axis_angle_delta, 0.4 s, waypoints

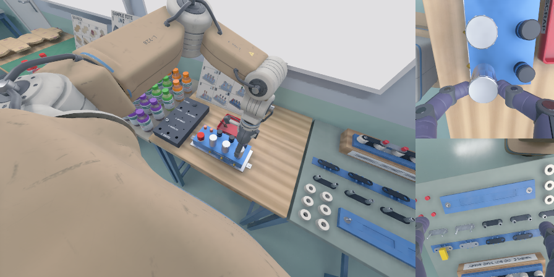R 452 -433 275, 0 0 -100, 0 100 0, 126, tips 0 -74 146, 0 74 147. L 370 163 80, 0 0 -100, 98 22 0, 25, tips 0 20 145, 0 -22 146. Base. Head 44 55. Camera 70 49 577, 41 40 -82, 70 -72 0

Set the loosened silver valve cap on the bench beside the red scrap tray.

right position: 0.0 0.0 0.0; rotation: -0.58 -0.80 0.14 0.1
left position: 0.3 0.7 5.9; gripper: 1.1; thumb: 0.0 -3.4 -2.0; index: 0.0 5.0 -3.3
